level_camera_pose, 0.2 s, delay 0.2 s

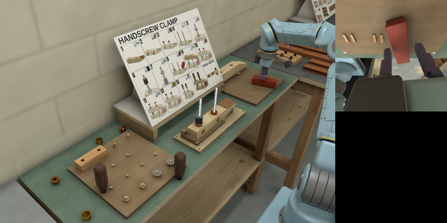R 405 603 1133, 0 100 0, 47 0 88, 43. Base. Camera 665, 0 57 82, 100 0 0
R601651533500600500547500588043 B500500500

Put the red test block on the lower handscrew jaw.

R603658532500600500543500590043
